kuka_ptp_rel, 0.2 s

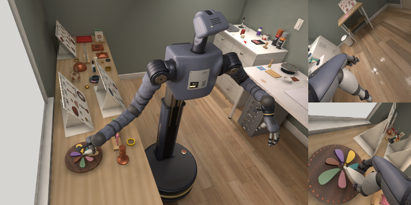R joints -14 16 54 94 -15 -110 104, 104 -617 838, 0 0 -100, -96 -29 0, 29, tips 15 25 124, 24 69 125, 6 69 125, -10 42 57, -22 41 52. L joints -27 46 19 129 40 -67 18, 387 381 972, 0 0 -100, -100 0 0, 96, tips 15 12 123, 21 -106 124, 4 -106 125, -13 -107 122, -28 -104 102. Torso joints 817. Base. Camera 912 -578 1890, -70 29 -65, 32 94 7

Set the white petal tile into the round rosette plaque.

R: PTP_REL {A1 -0.44, A2 -0.79, A3 0.53, A4 0.23, A5 -0.40, A6 0.24, A7 0.74}
R: GRIP(13.6)
L: PTP_REL {A1 0.11, A2 0.03, A3 -0.11, A4 -0.05, A5 -0.03, A6 -0.03, A7 0.03}
